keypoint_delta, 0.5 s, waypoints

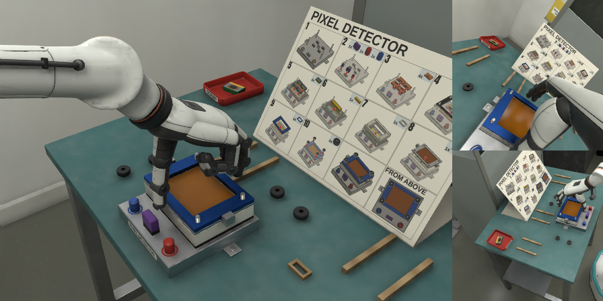R -57 526 634, 0 100 0, 81 0 59, 129, tips 21 -9 177, 34 142 178, 9 142 178, -14 57 94, -30 56 84. Base. Camera 611, -1 59 81, 100 2 0

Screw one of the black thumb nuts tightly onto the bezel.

R500450500495500496503500502t500500500i500500500m500500500r500500499l500500499 B500500500
